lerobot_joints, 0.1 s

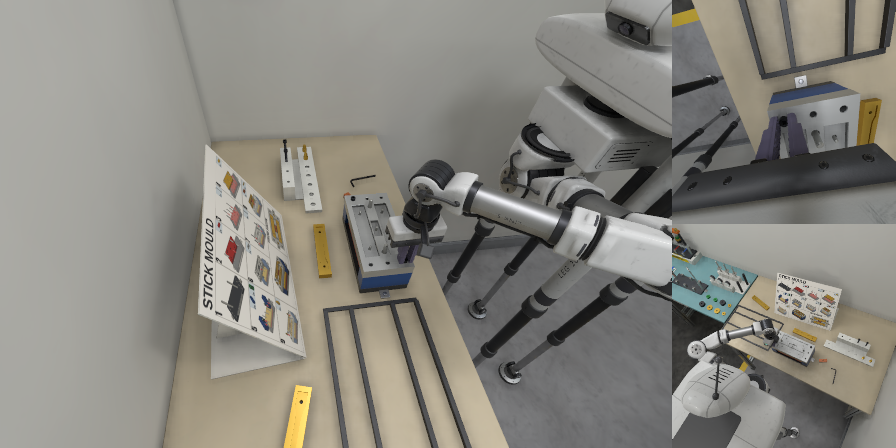R joints -89 110 79 136 68 83 -137, 548 93 970, 0 0 -100, 100 1 0, 12. Torso joints 614. Base. Camera 814 497 1564, -16 -65 -74, -98 18 5
{"j1.pos": -88.9, "j2.pos": 110.4, "j3.pos": 79.3, "j4.pos": 135.5, "j5.pos": 67.9, "j6.pos": 82.7, "j7.pos": -137.5, "grip.pos": 11, "t1.pos": 613.8, "forward.pos": 0.0, "left.pos": 0.0, "turn_left.pos": 0.0}

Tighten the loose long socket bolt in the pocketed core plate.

{"j1.pos": -88.8, "j2.pos": 110.4, "j3.pos": 79.4, "j4.pos": 135.4, "j5.pos": 68.1, "j6.pos": 82.6, "j7.pos": -137.3, "grip.pos": 0, "t1.pos": 613.7, "forward.pos": 0.2, "left.pos": -0.1, "turn_left.pos": 0.0}
